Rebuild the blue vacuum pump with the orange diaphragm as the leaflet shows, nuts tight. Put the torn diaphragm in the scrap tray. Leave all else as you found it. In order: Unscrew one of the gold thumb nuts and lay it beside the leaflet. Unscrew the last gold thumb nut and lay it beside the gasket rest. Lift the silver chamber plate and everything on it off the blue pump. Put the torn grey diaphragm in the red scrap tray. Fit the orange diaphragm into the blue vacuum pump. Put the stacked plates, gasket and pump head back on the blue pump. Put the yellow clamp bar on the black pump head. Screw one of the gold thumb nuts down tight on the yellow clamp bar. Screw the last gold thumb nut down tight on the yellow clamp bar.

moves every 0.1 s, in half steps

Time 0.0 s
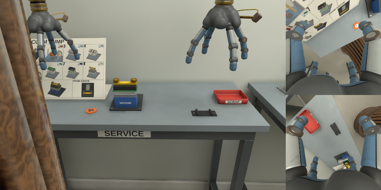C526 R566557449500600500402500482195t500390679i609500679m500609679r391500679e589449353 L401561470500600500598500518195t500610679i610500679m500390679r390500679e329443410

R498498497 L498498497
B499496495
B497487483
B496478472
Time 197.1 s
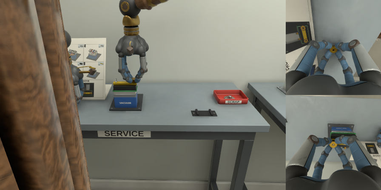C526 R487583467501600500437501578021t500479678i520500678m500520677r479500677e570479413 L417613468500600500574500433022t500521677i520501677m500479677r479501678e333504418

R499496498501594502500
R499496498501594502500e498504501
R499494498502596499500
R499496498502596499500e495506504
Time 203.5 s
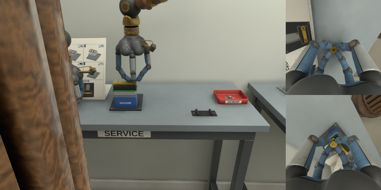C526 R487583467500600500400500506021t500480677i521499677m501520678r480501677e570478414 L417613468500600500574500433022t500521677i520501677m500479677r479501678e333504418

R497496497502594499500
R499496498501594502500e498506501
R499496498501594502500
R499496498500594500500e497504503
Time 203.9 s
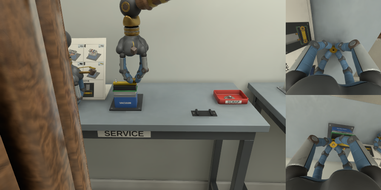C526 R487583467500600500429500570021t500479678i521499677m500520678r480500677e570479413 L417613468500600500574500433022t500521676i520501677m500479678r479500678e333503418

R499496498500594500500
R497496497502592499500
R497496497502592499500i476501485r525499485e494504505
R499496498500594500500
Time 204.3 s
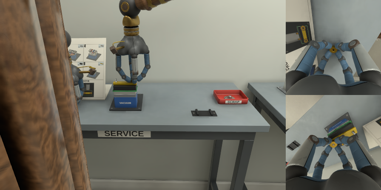C526 R487583467501600500492500600021t500479678i521499677m500520678r480500678e570480413 L417613468500600500574500433022t500521676i520501677m500479678r479500678e333503418

R499496498501594502500e497508503
R497496497503594500500
R497496497502594499500e495510504
R499496498500594500500
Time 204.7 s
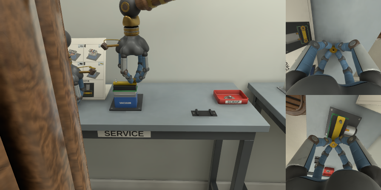C526 R487584467501600500560500580021t500479677i521499677m501520678r480501678e571481413 L417613468500600500574500433022t500521676i520501677m500479678r479500678e333503418

R499496498500592500500i476502485r525497484e495504504
R499496498500594500500
R499496498502594499500 Lt500489494i485500492m499515492
R499496498503594500500e498510501
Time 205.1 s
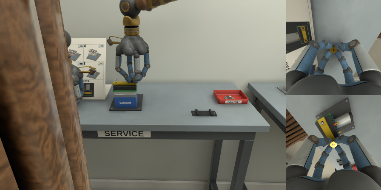C526 R487584467500600500598500522021t500479678i521498677m502520678r480501678e571483413 L417613468500600500574500433022t500521676i520501677m500479678r479500678e333503418

R499496498503588500500i476504485m495475484
R499496498500554500500i476508485m492475484r525492484
R499496498500520500500
Rt500518489i476510485m490475484r524490485
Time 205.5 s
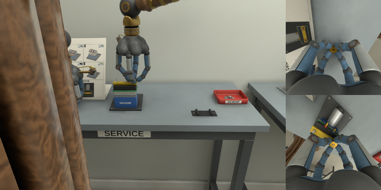C526 R487584467500600500598500480021t500480677i520495677m504520677r480504677e572484412 L417613468500600500574500433022t500521676i520500677m500479678r479500678e333503418

hold
R499494498t500513493i482504490m492481489r518496490
Rt500505498i494503497m497493497r507497497
R499492498t500499500i501500500m501500500r499500500
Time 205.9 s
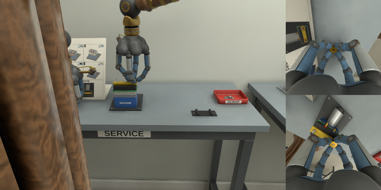C526 R487583467500600500598500480022t500479678i521495677m504521678r480504678e572484412 L417613468500600500574500433022t500521676i520500677m500479678r479500678e333503418

Rt500499500i501500500m500501500
Rt500499499i501500499m500502499r499500499
Rt500498499i502500500m500502499r499500499
R497496497t500499499
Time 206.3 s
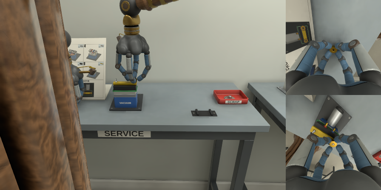C526 R487583467500600500598500479027t500476678i523495677m505523677r477504678e572484412 L417613468500600500574500433022t500521676i520500677m500479678r479500678e333503418

R497486497t500493500i508502501m498508501r492498500e492490507 Le504502502
R499472498500498500500t500487501i514503501m497514501r486497501 L499496498
R503456497500490500500t500483501i518504501m497518501r482497501 L499484498500498500500m500516491
R512448495500482500500t500486501i515503501m498515501r485498501 L500468497500496500500
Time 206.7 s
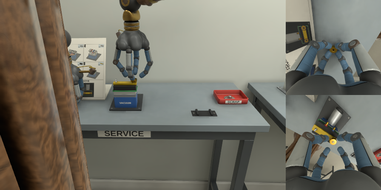C526 R488577467500600500598500483053t500463678i535498678m502535678r465502678e572480411 L417611468500600500575500434022t500521676i520500677m500479678r479500678e333502418

R530458495500474500500m498509501 L505442496500488500500
R549472495500468500500e522482476 L512420495500478500500
R561484495500466500500r498499500e529486469 L527410498500474500500i483501491m500517491r519499490e512460511
R564490495499466498500m500501500 L547410496500472500500t500487493i481501489m500520489r522499488e531454518
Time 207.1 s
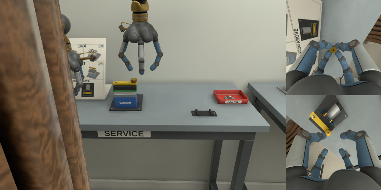C526 R497571466500600500600500506069t500455679i544500679m500544679r456500679e579475405 L420596468500600500583500445022t500521676i520500677m500479678r479500678e332495419

R565492496499464498500 L570420498500470500500t500485491i478501487m499523486r524499485e552466524
R564494495500464500500 L585438498498470501500t500484491i477500486m499524486r525500485e572482528
R564492495500466500500 L595456497498470501500e582490527
R563492493500466500500 L601470495500470500500e592496526
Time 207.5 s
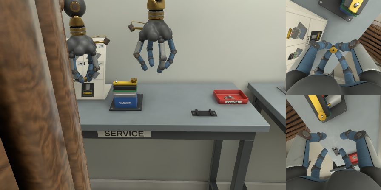C526 R510570466500600500596500529070t500455679i544500679m500545679r455500679e586474396 L435583468500600500593500463022t500520676i520501677m500479677r479500678e345489425

R563492496500464500500 L604478498502470499500e593498522
R561492495502464499500 L602480496502470499500e595498518
R563490493502466499500 L594482495500472500500e590502512
R561490495499466498500 L578484496502478499500e579504509
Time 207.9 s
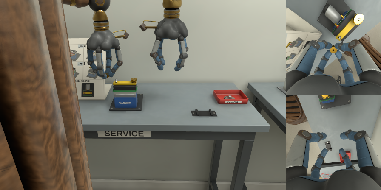C526 R527568465500600501582500557070t500455679i544500679m500545679r455500679e592473387 L461578468499600500599500488022t500520676i520500677m500479677r479500678e365488429

R557492496499468498500 L550492497502486499500e551506504
R550494497500472500500 L523500499502492499500e531506502
R534494494500480500500 L506502498t500487492i480501488m499521488r522500487
R520494496500488497500 Lt500490495i485501492m499516492r517500491
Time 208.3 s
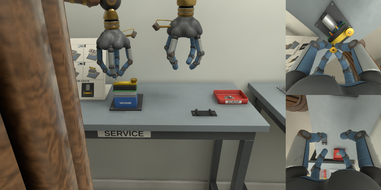C526 R538567465499600500568500573070t500455679i544500679m500545679r455500679e596473380 L468578468500600500600500495022t500520676i520500677m500479677r479500678e372488429

R507498496
Lm499516491
R499498498500500500500
hold
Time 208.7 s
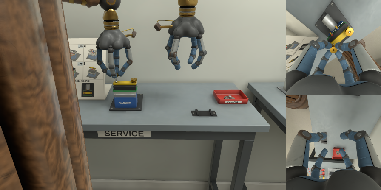C526 R539567464500600500567500575070t500455679i544500679m500545679r455500679e596473380 L468578468500600500600500495022t500521677i521501677m500479678r479500678e372488429

hold
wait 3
R497498497
L497496497
hold
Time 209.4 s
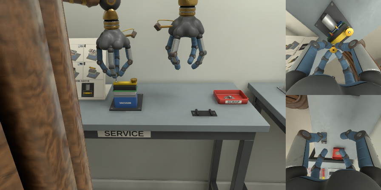C526 R539567465500600500567500575070t500455679i544500679m500545679r455500679e596473380 L468578467500600500600500495022t500521677i520501677m500479677r479500678e372488429

hold
hold
L497502497
L497508497
R497498497 L499512498
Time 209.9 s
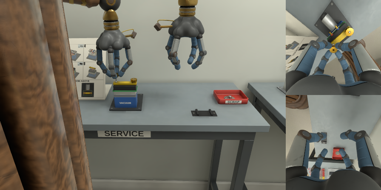C526 R539567465500600500567500575070t500455679i544500679m500545679r455500679e596473380 L468578467500600500600500495022t500521677i520501677m500479677r479500678e372489429

L499512498
L497512497
L497510497
hold
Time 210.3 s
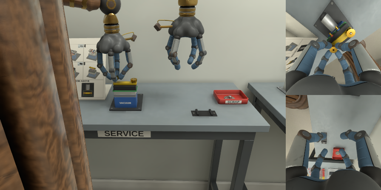C526 R539567465500600500567500575070t500455679i544500679m500545679r455500679e596473380 L468581468500600500600500495022t500521677i521501677m500479677r479500678e372491429

hold
hold
L497500497
L497504497
L497506497
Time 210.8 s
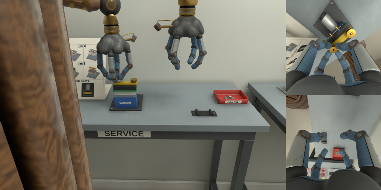C526 R539567464500600500567500575070t500455679i544500679m500545679r455500679e596473380 L468582468500600500600500495022t500521677i521501677m500479677r479500678e372491429

L499504498500506500500
L497502497500538500500t500488493i484499491m499516491r519500489e511500501
L497498497500574500500r518499489
L497498497500590500500t500486492i481500490m499518490r521499488
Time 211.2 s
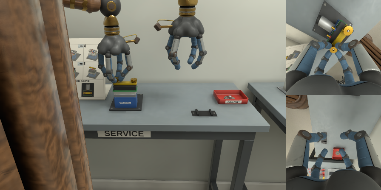C526 R539567465500600500567500575070t500455679i544500679m500545679r455500679e596473380 L468583468500600500594500467022t500521677i521500677m500479677r479501678e373491429

L497498497500594500500t500485491i479501488m500521488r523499486e504502499
L497498497500594500500t500484490i477501486m500523486r525499484
L497498497500592500500e511500501
L497498497500592500500
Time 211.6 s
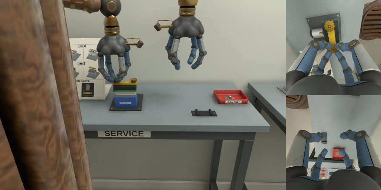C526 R539567464500600500567500575070t500455679i544500679m500545679r455500679e596473380 L468583468500600500557500418022t500521676i520500677m500480677r479500677e373491429

L497498497500592500500r525499485e508502501
L497498497500592500500
R497496497 L497498497500592500500e504502499
L497498497500594500500
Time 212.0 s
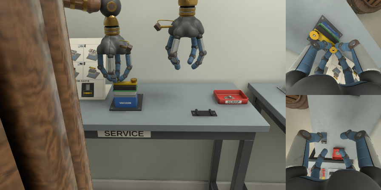C526 R539567465500600500567500575070t500455679i544500679m500545679r455500679e596473380 L468583468500600500481500402021t500520676i520500677m500479677r479500677e373491429

L497498497500594500500e508500501
L497498497500592500500
L497498497500592500500e508502501
L497498497500592500500
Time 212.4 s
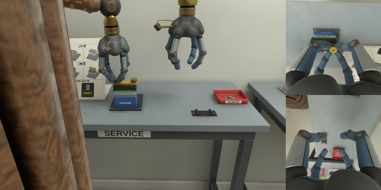C526 R539567464500600500567500575070t500455679i544500679m500545679r455500679e596473380 L468583468500600500421500438021t500520676i520500677m500479677r479500677e373491429

L497498497501592502500e507502499
L497498497500592500500
L497498497500594500500e508498501
L497498497500594500500
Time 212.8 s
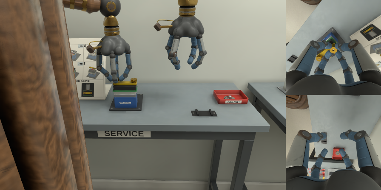C526 R539567464500600500567500575070t500455679i544500679m500545679r455500679e596473380 L468583468500600500400500504021t500520676i520500677m500479677r479500677e373491429

L497498497501592502500e511502501
L497498497501592502500
L497498497500592500500e511502501
L497498497500592500500
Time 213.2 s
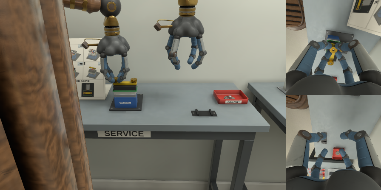C526 R539567464500600500567500575070t500455679i544500679m500545679r455500679e596472380 L468583468500600500427500568021t500520676i520500677m500479677r479500677e373490429

L497498497500594500500i477502487r525498485e508500501
L497498497500594500500
L497498497500592500500e504504499
L497498497500592500500
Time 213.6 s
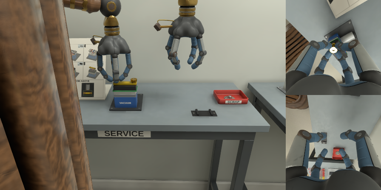C526 R539567464500600500567500575070t500455679i544500679m500545679r455500679e596473380 L468583468500600500490500599022t500521676i520500677m500480677r479500677e373490429

L497498497503592500500e508500501
L497498497502592499500
L497498497500594500500t500489494i484502491m501517491r518499490e508502501
L497498497500594500500t500497499i495500498m500505498r506500498
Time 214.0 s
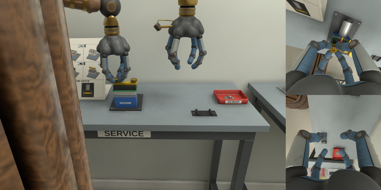C526 R539567464500600500567500575070t500455679i544500679m500545679r455500679e596473380 L468583468500600500557500582022t500521676i520501677m500480677r479500678e373490429

L497498497500590500500t500501500i501500500m500499500r499500500e508500501
L497498497500560500500i501500500m500499500r499500500
Lt500501499i501500499m500498499r499499499
L499500496502472499500t500502499i502500499m500498499r498499499
